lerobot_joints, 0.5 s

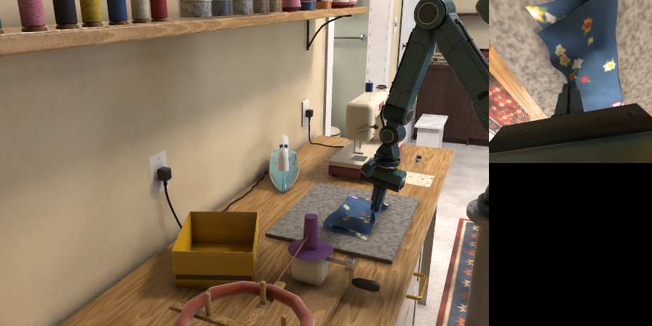R joints 16 32 138 0 1 83, 320 -89 55, 14 -3 -99, 98 -15 14, 2. Camera 65 1157 608, 45 -83 -32, -88 -47 -3
{"j1.pos": 15.9, "j2.pos": 32.2, "j3.pos": 138.3, "j4.pos": -0.4, "j5.pos": 1.1, "j6.pos": 83.1, "grip.pos": 2}

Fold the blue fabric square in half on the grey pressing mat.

{"j1.pos": 16.1, "j2.pos": 33.1, "j3.pos": 139.4, "j4.pos": -1.8, "j5.pos": -0.7, "j6.pos": 76.9, "grip.pos": 0}
